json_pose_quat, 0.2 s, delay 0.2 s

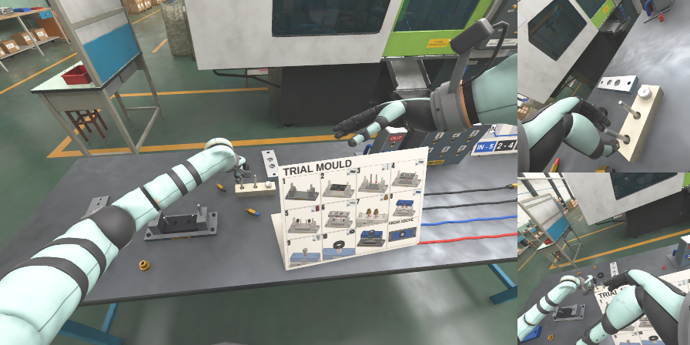R 428 -102 417, -18 86 -48, 92 -3 -40, 81, tips 13 -10 103, 18 89 104, 3 89 105. L 636 132 86, 0 1 -100, -99 17 0, 23, tips 13 -22 104, 18 -56 105, 3 -58 105. Base. Camera 125 8 611, 72 8 -69, 10 -99 -1
{"right": {"position": [0.428, -0.102, 0.417], "rotation": [0.459, -0.684, -0.523, -0.219], "gripper": 0.081, "thumb": [0.013, -0.010, 0.103], "index": [0.018, 0.089, 0.104], "middle": [0.003, 0.089, 0.105]}, "left": {"position": [0.636, 0.132, 0.086], "rotation": [0.004, -0.645, 0.765, 0.002], "gripper": 0.023, "thumb": [0.013, -0.022, 0.104], "index": [0.018, -0.056, 0.105], "middle": [0.003, -0.058, 0.105]}, "base": [0.000, 0.000, 0.000]}

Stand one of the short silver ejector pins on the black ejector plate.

{"left": {"position": [0.636, 0.130, 0.085], "gripper": 0.016, "thumb": [0.012, -0.025, 0.104], "index": [0.018, -0.054, 0.105], "middle": [0.003, -0.053, 0.105]}}
